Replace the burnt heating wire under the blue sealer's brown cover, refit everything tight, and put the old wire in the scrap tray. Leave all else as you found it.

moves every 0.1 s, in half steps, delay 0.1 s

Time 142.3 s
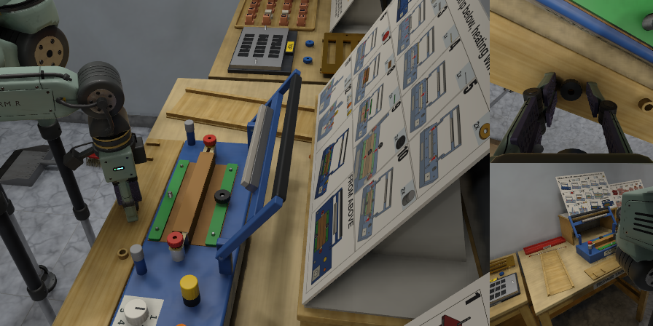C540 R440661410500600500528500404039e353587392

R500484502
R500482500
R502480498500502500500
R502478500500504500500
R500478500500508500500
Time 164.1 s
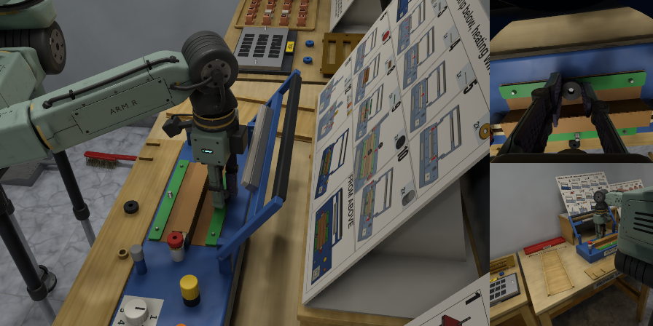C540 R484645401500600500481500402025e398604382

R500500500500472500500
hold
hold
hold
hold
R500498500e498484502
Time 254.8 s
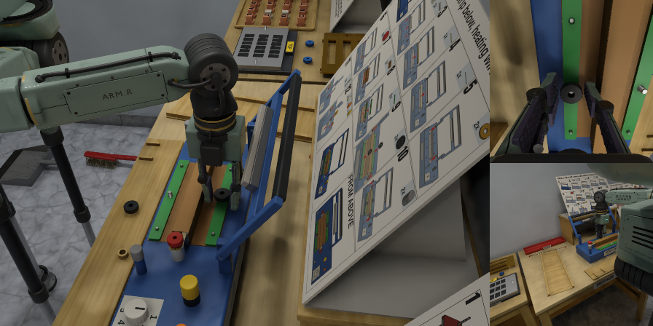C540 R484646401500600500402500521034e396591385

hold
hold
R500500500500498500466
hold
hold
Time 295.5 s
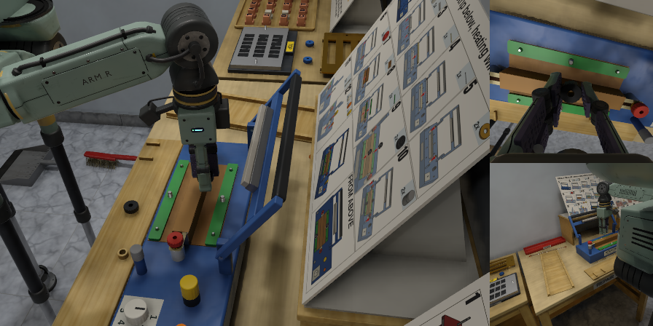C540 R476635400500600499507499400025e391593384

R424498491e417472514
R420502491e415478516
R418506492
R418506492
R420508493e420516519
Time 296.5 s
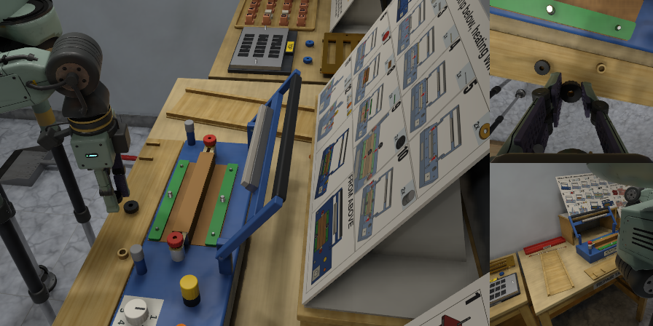C540 R439645397500600500507500400025e350598392

R502558498
R500550500e494522499
R498542502
R498524502
hold
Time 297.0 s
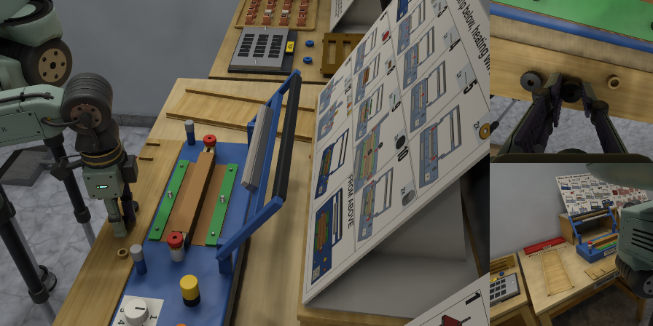C540 R439659398500600500507500400025e350606391

hold
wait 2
R500502500
hold
R500504500
R500506500
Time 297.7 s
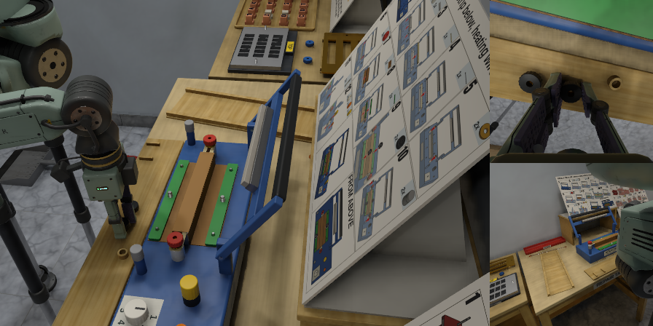C540 R439660398500600500507500400025e349607391

hold
R500504500
R500504500
R500506500
R500500500
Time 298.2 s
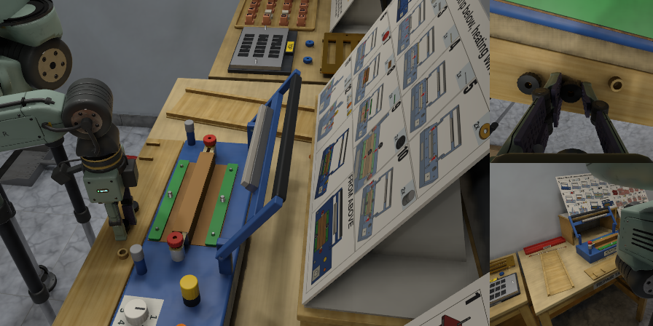C540 R439661398500600500507500400025e349607391

hold
hold
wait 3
R500500500500500500515
R500498500
hold
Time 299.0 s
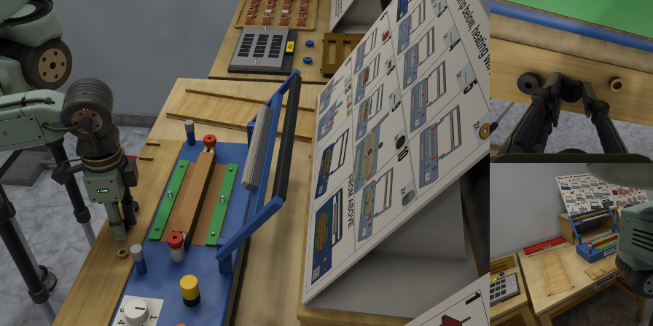C540 R439661398500600500507500400029e349607391

hold
hold
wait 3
R500492500
R500484502
R500482500
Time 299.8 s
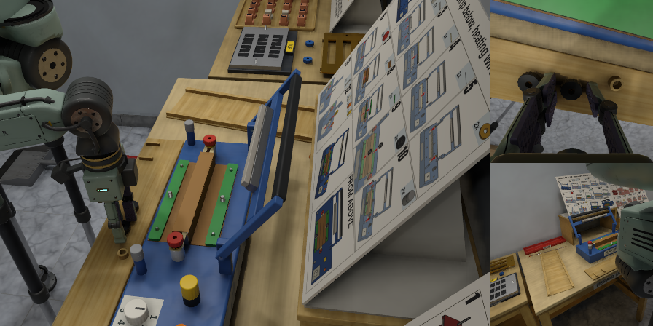C540 R439660398500600500507500400040e349607391

R500480498
R500476498500494500500
R500474500500488500492
R500472500500480500500
R498472500502472500500
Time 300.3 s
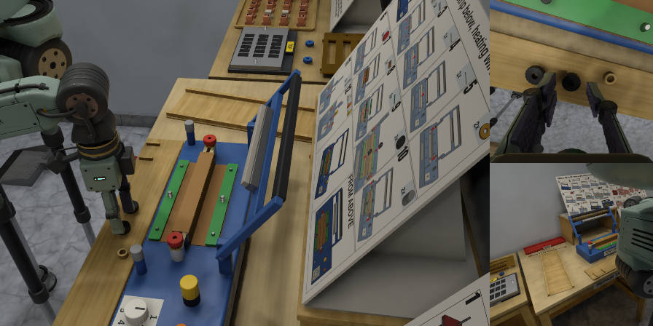C540 R439654398500600500511500401039e350605391

R498468500502468500500e502488502
R500468500500468500500e499468506
R502466500500466500500e500458508
R504466501500466500500
R512472503500466500500e515486497
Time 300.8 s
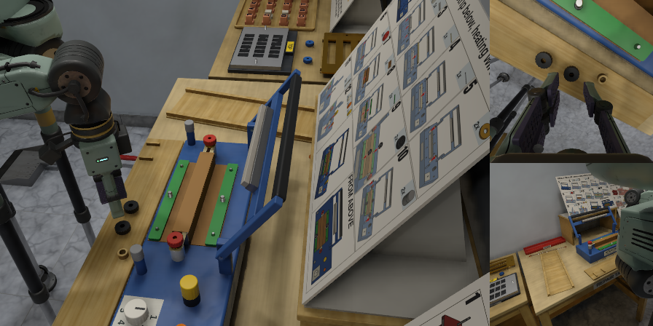C540 R439645398500600500540500408032e350599392

R521476507500464500500e521472496
R529484508500462500500e527464498
R533490509500464500500
R532494511500464500500e536498487
R532496511500464500500
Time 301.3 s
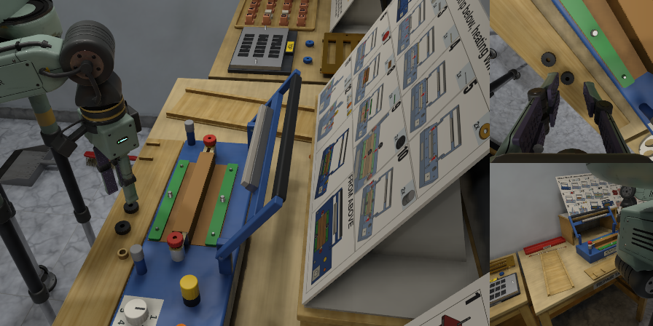C540 R445639399500600500569500427032e356593391

R532496511500464500500
R534496512500464498500e538504488
R534496512500466498500
R533498509500468500500
R531500509500468500500
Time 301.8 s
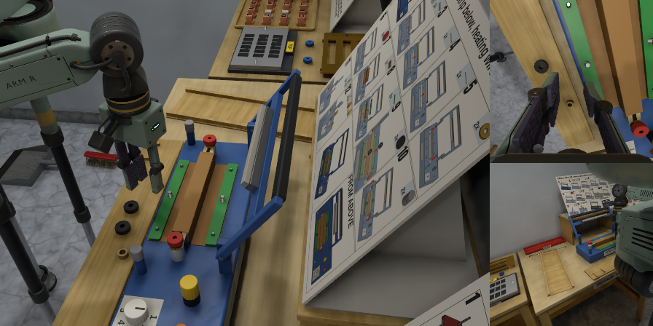C540 R454638402500600500589500454032e367594387

R527502508500470500500
R521506507500472500500e524506495
R517514506500474500500
R510518502500482498500
R504520501500492498500
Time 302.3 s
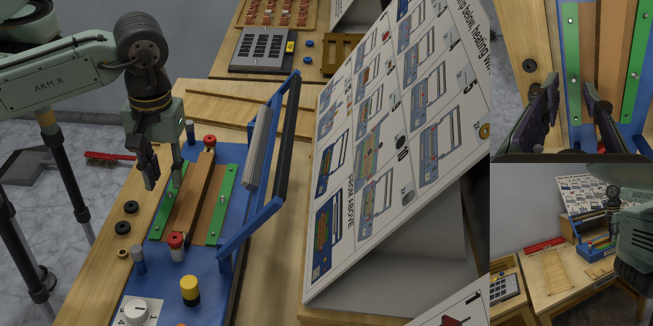C540 R461639404499600500598501481032e375596385

R500518500500498500500
R500518502
hold
hold
hold
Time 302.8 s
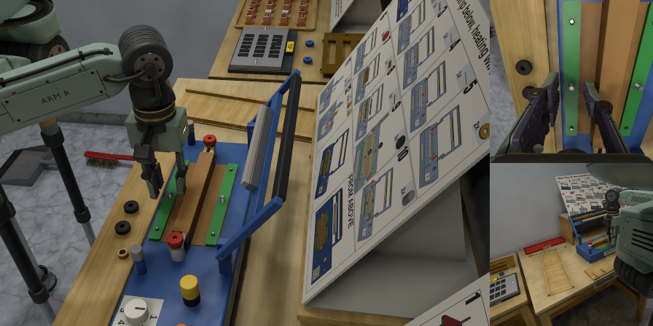C540 R461644405500600501599501485032e375600384

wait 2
R500502500
R498504500
R498506500
R500506500
R500506498
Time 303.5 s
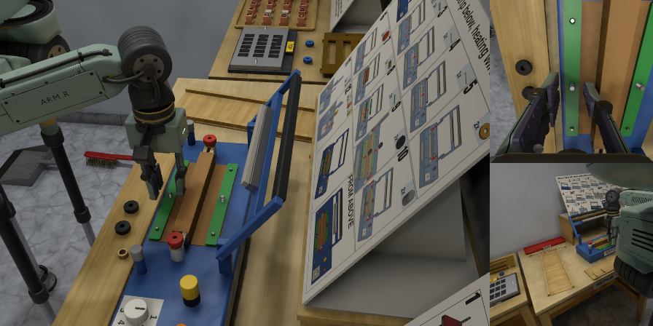C540 R461644405500600500599500485032e375600384

R500506498
R500506500
R500506500
R500508500
R500508500
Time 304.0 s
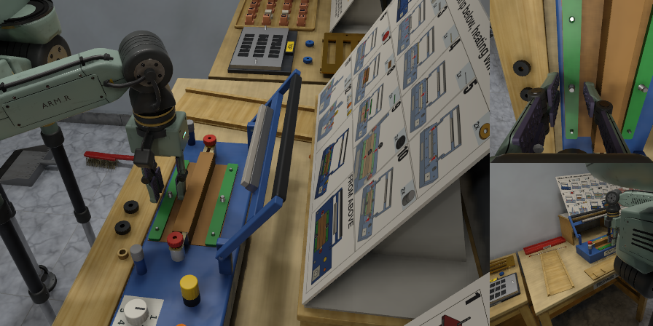C540 R461646404500600500599500485032e375601384

R500506500
R500506500
R500506500e498496502
R500500500
hold
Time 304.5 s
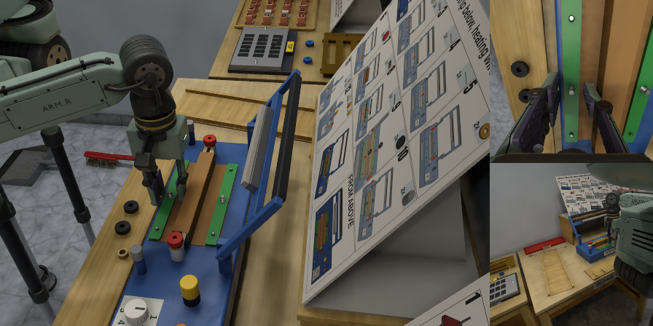C540 R461647404500600500599500485032e374601384

hold
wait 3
Re502506498
R500498500500500500481
hold
R500500500
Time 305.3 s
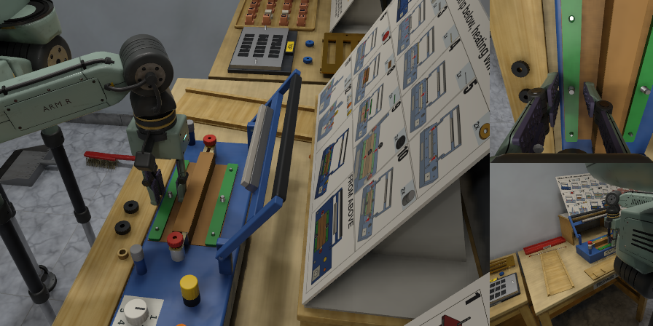C540 R461647404500600501599500485032e375602384

hold
hold
hold
hold
hold
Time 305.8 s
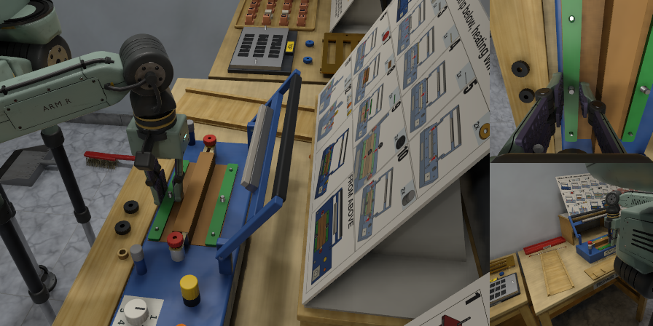C540 R461647404500600500599500485019e375602384

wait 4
R500498500
R500496500
R500494500
R500492498
R500490498
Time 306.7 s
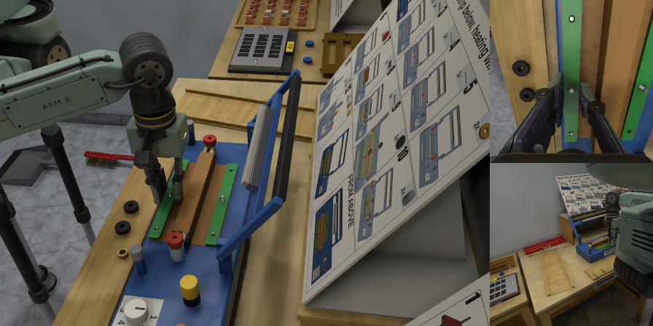C540 R461646404500600500599500485019e375601384

R500490498
R500490500
R500490500e497478503
R500490500e494470507
R500492500e494472507
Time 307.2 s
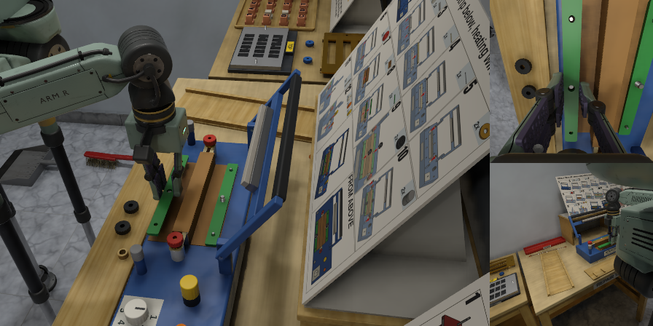C540 R461643404500600500599500485019e375599384

R500496500
hold
hold
R500480502
R498460502e498476508
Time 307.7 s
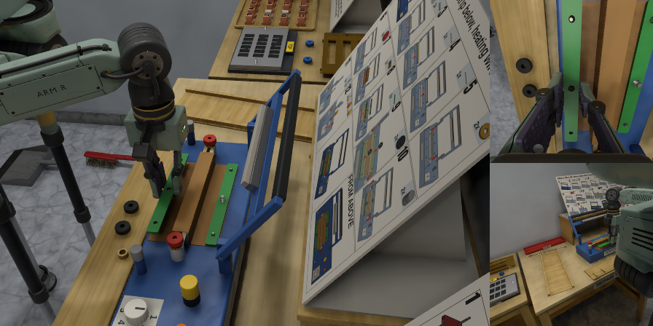C540 R461642404500600501599500485019e374595385

R499448504500502500500
R500446508
R502456529500502500500
R503470552500504500500e515470507
R505486569
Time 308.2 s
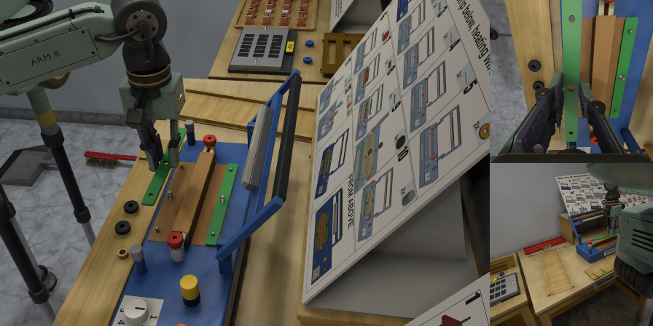C540 R461630409500600500599500483019e375589387

R508496575500502500500e527476506
R507502581500502500500
R504500585502504500500e533474509
R503500589502504500500e545490502
R505500587e558506496
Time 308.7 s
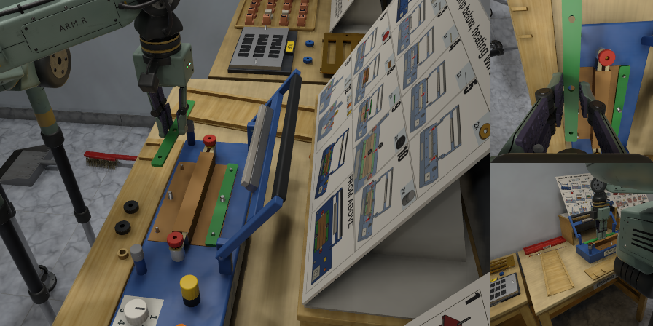C540 R463629431500600500598500480019e383581389

R506502592502502500500
R506502595502504500500e570492507
R505500597500504500500e580496509
R505500597500504500500e589504513
R506500592e590504520
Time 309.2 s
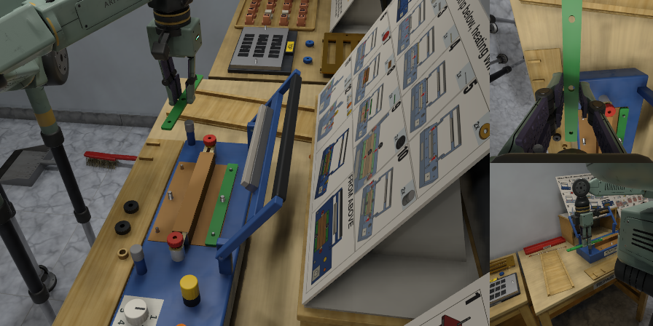C540 R464629457500600499597500477019e402580391

R508500592502504498500e593506525
R508502592e593504533
R509502588502502500500e594508539
R508500586500504500500e592506547
R506500585
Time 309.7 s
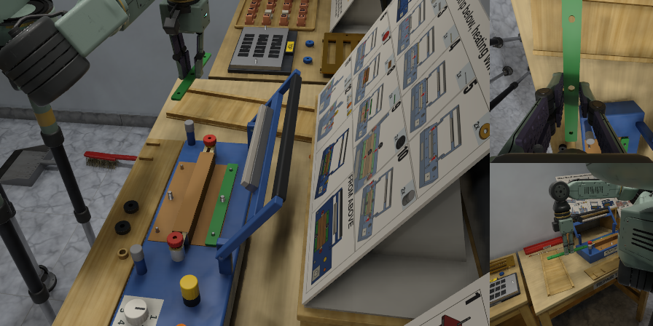C540 R466629482500600500596500474019e428581399

R505508581502502500500e576508554
R503522570502502500500e568520546
R503544544502504498500
R501558523
R500562508500502500500
